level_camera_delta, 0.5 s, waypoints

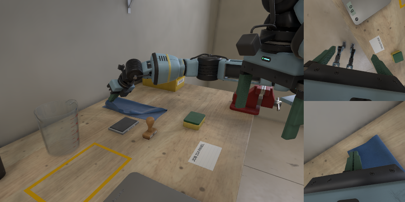R -183 361 852, -55 77 33, 68 19 70, 1. L 212 165 327, 0 100 0, -26 0 97, 110. Camera 403, 1 40 92, 100 -2 0

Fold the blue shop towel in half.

R479514491492511507499 L500500500
